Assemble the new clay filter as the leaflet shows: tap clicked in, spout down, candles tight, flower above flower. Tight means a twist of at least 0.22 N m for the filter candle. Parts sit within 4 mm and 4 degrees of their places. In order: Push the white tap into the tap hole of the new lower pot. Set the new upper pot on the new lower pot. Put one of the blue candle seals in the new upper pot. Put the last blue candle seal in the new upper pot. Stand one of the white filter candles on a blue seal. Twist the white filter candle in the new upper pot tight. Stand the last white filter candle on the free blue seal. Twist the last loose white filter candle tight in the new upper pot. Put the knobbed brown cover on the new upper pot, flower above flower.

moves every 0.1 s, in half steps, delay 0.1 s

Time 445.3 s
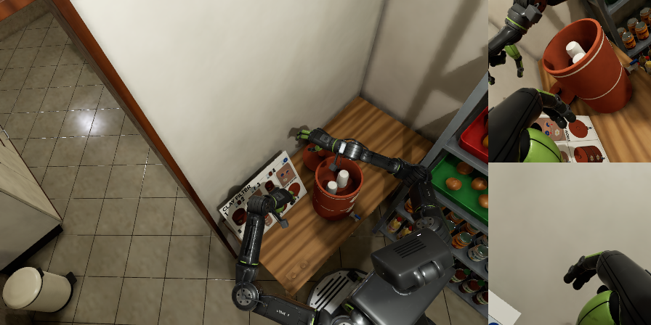C560 R531821444444577529435437543061t515509625i524585626m506585625r490540566l479539560e644822397 L504819368500600500428500431055t515488625i524418625m506418625r490460566l479461560e469793284

R519522532499474502500e515466511
R517522531500476500500e496492505
R513528530503474497500e476514500
R512532532504472495500
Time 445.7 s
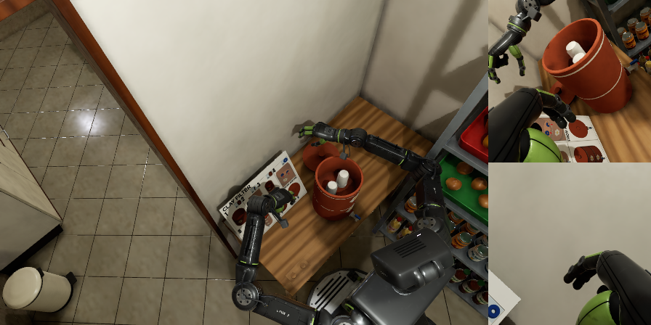C560 R535827452439577517429437530061t515509625i524585626m506585625r490540566l479539560e644819398 L503819368500600500428500431055t515488625i524418625m506418625r490460566l479461560e469793284

R512540533509470495500
R512548533514468493500
R509554530518472488500
R506556527523476486500
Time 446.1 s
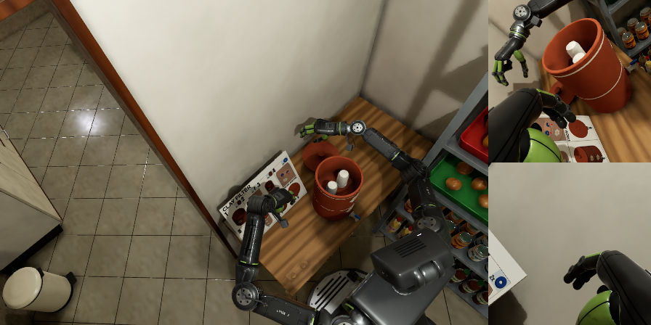C560 R538837459440579509421439508061t515509625i524585626m506585625r490540566l479539560e632823399 L503819369500600500428500431055t515488625i524418625m506418625r490460566l479461560e469793284

R503558523526480485500
R503556519528484482500
R505558513530488480500
R509558508530490480500
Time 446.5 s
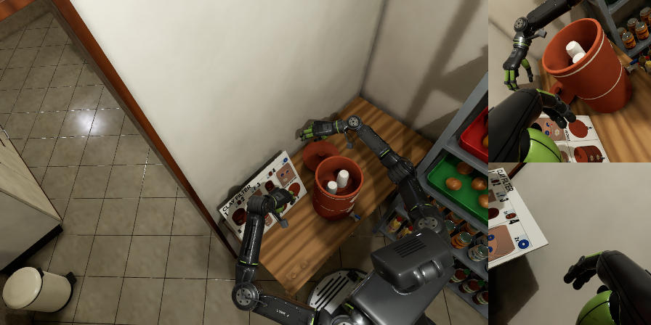C560 R539851465448584517415450486061t515509625i524585626m506585625r490540566l479539560e623822400 L503819368500600500428500431055t515488625i524418625m506418625r490460566l479461560e469793284

R514560504528492480500
R522560501528496480500
R532560492527500477500e538516493
R543558482525504474500
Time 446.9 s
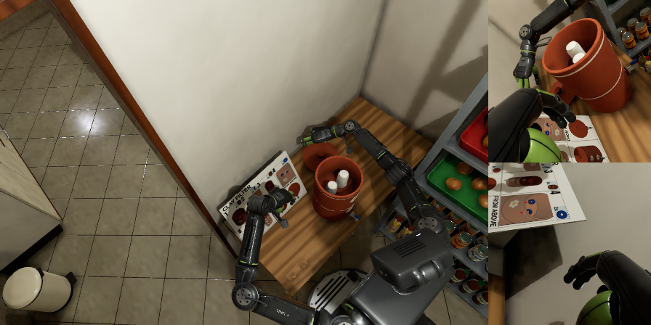C560 R543865467460586533409468472061t515509625i524585626m506585625r490540566l479539560e626825398 L503819368500600500428500431055t515488625i524418625m506418625r490460566l479461560e469793284

R555556474523508473500
R562554468520512474500
R554552471516512479500
R540548483512508483500
